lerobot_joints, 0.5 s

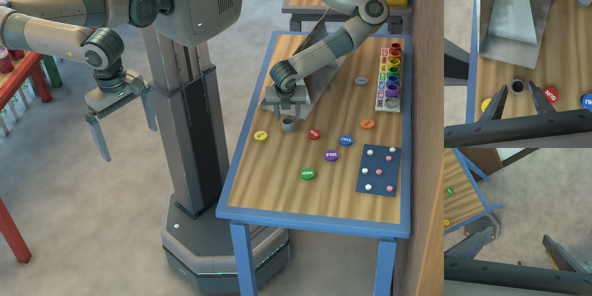R joints 6 110 0 116 111 -87 24, 410 -533 458, 0 0 -100, 0 -100 0, 128. L joints 64 22 -110 121 -109 91 56, 305 115 60, -23 27 -94, 76 65 0, 54. Torso joints 880. Base. Camera 1394 -998 1356, -59 44 -67, 67 73 -11
{"right_j1.pos": 6.0, "right_j2.pos": 110.3, "right_j3.pos": 0.1, "right_j4.pos": 115.9, "right_j5.pos": 110.9, "right_j6.pos": -86.8, "right_j7.pos": 24.2, "right_grip.pos": 100, "left_j1.pos": 63.7, "left_j2.pos": 21.5, "left_j3.pos": -109.9, "left_j4.pos": 120.7, "left_j5.pos": -109.5, "left_j6.pos": 90.8, "left_j7.pos": 56.5, "left_grip.pos": 42, "t1.pos": 879.8, "forward.pos": 0.0, "left.pos": 0.0, "turn_left.pos": 0.0}

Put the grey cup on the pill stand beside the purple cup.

{"right_j1.pos": 6.0, "right_j2.pos": 110.4, "right_j3.pos": 0.1, "right_j4.pos": 115.9, "right_j5.pos": 111.0, "right_j6.pos": -86.8, "right_j7.pos": 24.2, "right_grip.pos": 100, "left_j1.pos": 62.0, "left_j2.pos": 20.9, "left_j3.pos": -111.9, "left_j4.pos": 117.4, "left_j5.pos": -111.9, "left_j6.pos": 88.5, "left_j7.pos": 55.1, "left_grip.pos": 42, "t1.pos": 878.9, "forward.pos": 0.0, "left.pos": 0.0, "turn_left.pos": 0.0}
